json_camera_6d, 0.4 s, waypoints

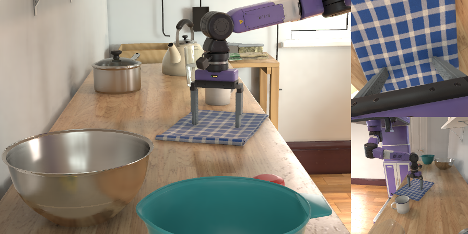R 113 11 1609, 2 97 24, -95 -6 32, 110. Camera 424, -2 -97 -25
{"arm": {"position": [0.113, 0.011, 1.609], "rotation": [-0.323, 0.230, -0.918, -0.946, -0.063, 0.317], "gripper": 0.110}}

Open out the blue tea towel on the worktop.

{"arm": {"position": [0.143, 0.005, 1.646], "rotation": [0.042, 0.242, -0.969, -0.999, 0.028, -0.036], "gripper": 0.110}}
